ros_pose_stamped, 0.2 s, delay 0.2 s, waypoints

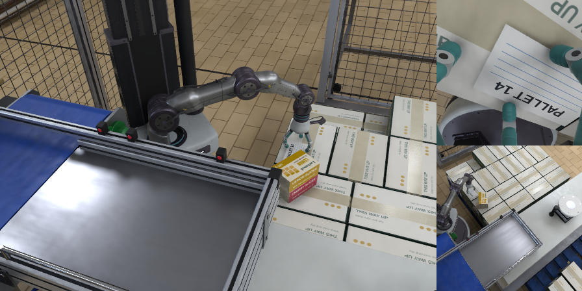R 176 488 420, 0 0 -100, 71 -70 0, 80, tips 0 -51 123, 39 22 123, -39 22 123. Camera 1161 -248 1480, -70 28 -66, 41 91 -4
pose: {position: {x: 0.1759, y: 0.4882, z: 0.4196}, orientation: {x: -0.923, y: -0.386, z: -0.001, w: 0.001}}
gripper: {position: 0.0802}
thumb: {thumb_x: 0.0000, thumb_y: -0.0511, thumb_z: 0.1230}
index: {index_x: 0.0386, index_y: 0.0223, index_z: 0.1228}
middle: {middle_x: -0.0387, middle_y: 0.0224, middle_z: 0.1227}

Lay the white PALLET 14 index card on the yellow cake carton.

pose: {position: {x: 0.1759, y: 0.4882, z: 0.4396}, orientation: {x: -0.923, y: -0.386, z: -0.002, w: 0.001}}
gripper: {position: 0.0774}
thumb: {thumb_x: 0.0000, thumb_y: -0.0512, thumb_z: 0.1230}
index: {index_x: 0.0375, index_y: 0.0210, index_z: 0.1228}
middle: {middle_x: -0.0369, middle_y: 0.0215, middle_z: 0.1227}
